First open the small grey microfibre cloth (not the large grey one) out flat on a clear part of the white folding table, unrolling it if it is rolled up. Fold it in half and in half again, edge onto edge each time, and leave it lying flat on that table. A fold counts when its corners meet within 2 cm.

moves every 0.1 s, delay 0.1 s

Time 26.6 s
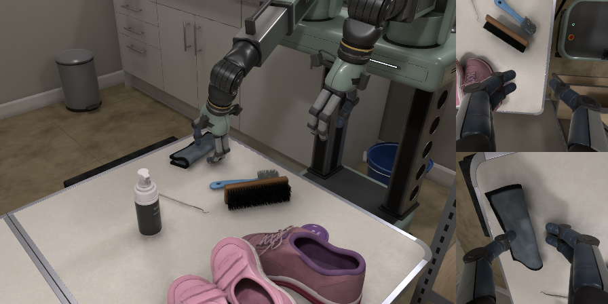C533 R485654483480595522564530430049t500465645i512531645m488532645e509590491 L551609434487599507574505567052t500536646i512466647m488466647e573551451

R500493499483500485500m500506501
R500488499485501487500i500498500m500497500
R499485501489503490500i500494500m500493500
R498483503492506493500
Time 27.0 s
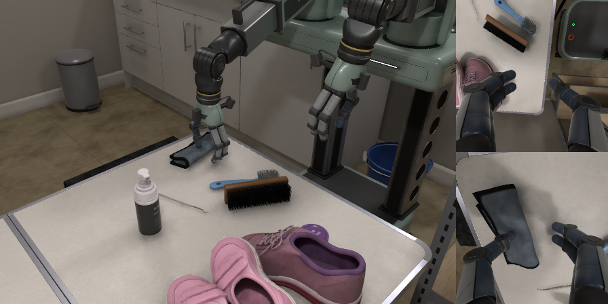C533 R485653482497600503567505426058t500465645i512539646m488540646e501586500 L551609434487599507574505567052t500536646i512466647m488466647e573551451

R494482506496512496500
R492481509499518499500
R490481511502522501500
R490482512503524502500m500499500
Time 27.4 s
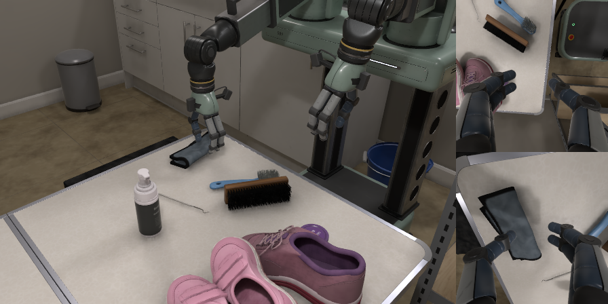C533 R484647483503600497559496419052t500465645i512534646m488534646e498581505 L551609434487599507574505567052t500536646i512466647m488466647e573551451

R491485510503525502500
R493489507502525501500
R496493505502526501500
R498495502501526500500
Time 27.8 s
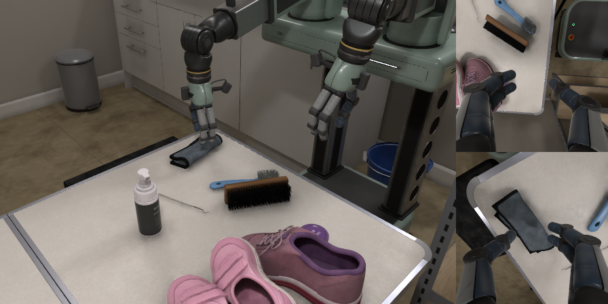C533 R481642487500600499535499406051t500465645i512534646m488533646e497577506 L551609434487599507574505567052t500536646i512466647m488466647e573551451

R499497501501526500500
R500497500500526500500
R500498500500526500500
R500498500500525500500
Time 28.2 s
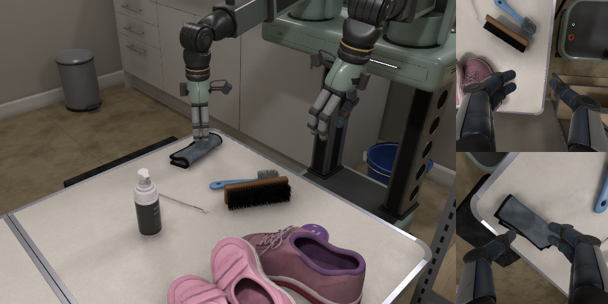C533 R481641487500600500507500400051t500465645i512534646m488533646e496577506 L551609434487599507574505567052t500536646i512466647m488466647e573551451

R500498500500525500500
R500497500500525500500
R500497500500526500500
R500497500500526500500
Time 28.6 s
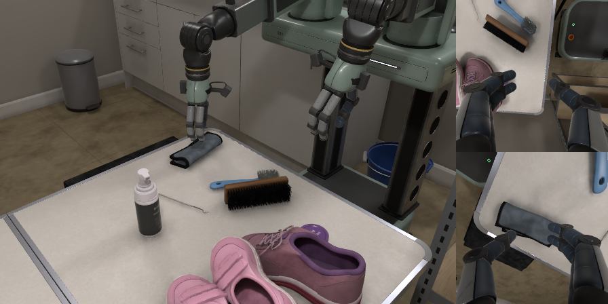C533 R481641487500600500479500402051t500465645i512534646m488533646e497576506 L551609434487599507574505567052t500536646i512466647m488466647e573551451

R500498500500526500500
R500498500500526500500
R500498501500526500500
R500498501500524500500
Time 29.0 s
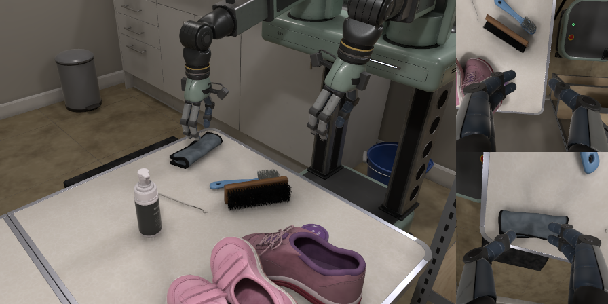C533 R481640487500600500452500412051t500465645i512534646m488533646e497576506 L551609434487599507574505567052t500536646i512466647m488466647e573551451

R500498501500518500500
hold
R500499500
hold
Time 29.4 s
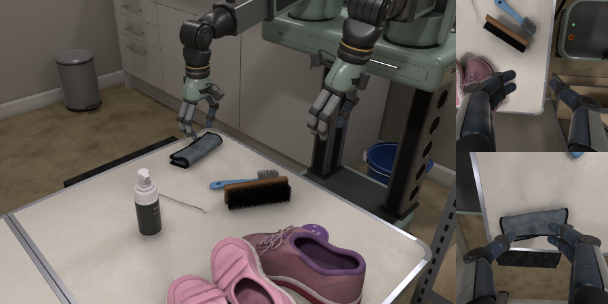C533 R481640487500600500434500425051t500465645i512534646m488533646e497575507 L551609434487599507574505567052t500536646i512466647m488466647e573551451

hold
hold
R495509497500496500500
R491519495500494500500
R488525493500492500500
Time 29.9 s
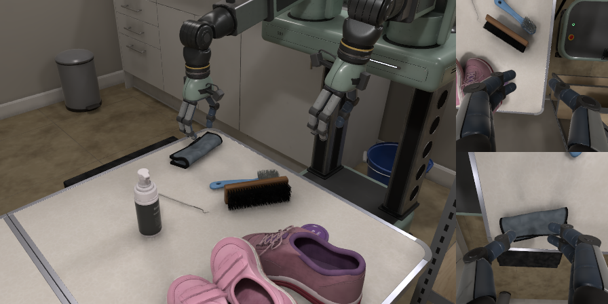C533 R481640487500600500434500425051t500465645i512534646m488533646e496576506 L551609434487599507574505567052t500536646i512466647m488466647e573551451

R489526494500493500500
R493523496500495500500
R496519498
R499513498500497500500
